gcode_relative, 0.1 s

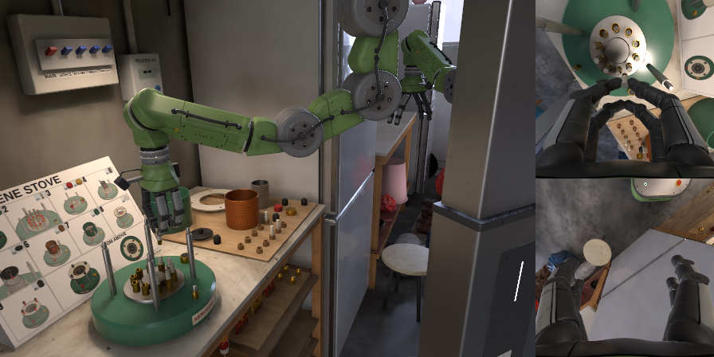R 466 -295 271, 0 0 -100, 0 100 0, 126, tips 18 -74 147, 18 74 147, -18 74 147, -18 -74 147. L 217 629 172, 0 -1 -100, 95 31 0, 5, tips 18 10 147, 18 -11 147, -18 -6 146, -18 6 146. Base. Camera -591 726 542, 87 -37 -33, -41 -91 -4

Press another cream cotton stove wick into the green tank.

T2 G91 G1 X-9.4 Y18.6 Z-3.1 A0.0 B0.0 C3.0 S0.0
